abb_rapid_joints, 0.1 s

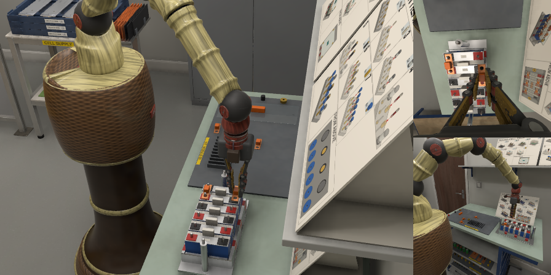R joints 41 42 25 65 0 49 53, 572 -465 152, 0 1 -100, 100 -6 0, 15. Torso joints 407. Base. Camera 706 -1544 1136, -16 79 -59, 99 16 -4
MoveAbsJ [40.7,41.9,24.6,64.9,0.4,48.6,52.7], vmax, fine, tool0;
g_MoveTo 14.9;
Set_torso [407.4];
Set_base [0.0,0.0,0.0];

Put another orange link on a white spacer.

MoveAbsJ [41.8,42.5,24.6,64.5,-0.3,48.4,52.1], vmax, fine, tool0;
g_MoveTo 0.0;
